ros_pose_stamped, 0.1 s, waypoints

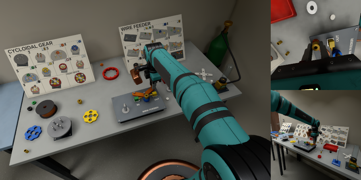R 575 0 75, 0 0 -100, -100 -7 0, 24. Camera 16 186 734, 64 -10 -76, -22 -97 -6
pose: {position: {x: 0.5751, y: -0.0004, z: 0.0750}, orientation: {x: 0.732, y: -0.682, z: 0.001, w: 0.001}}
gripper: {position: 0.0242}

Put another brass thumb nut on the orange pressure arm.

pose: {position: {x: 0.5752, y: -0.0003, z: 0.0737}, orientation: {x: 0.731, y: -0.682, z: 0.001, w: 0.000}}
gripper: {position: 0.0012}
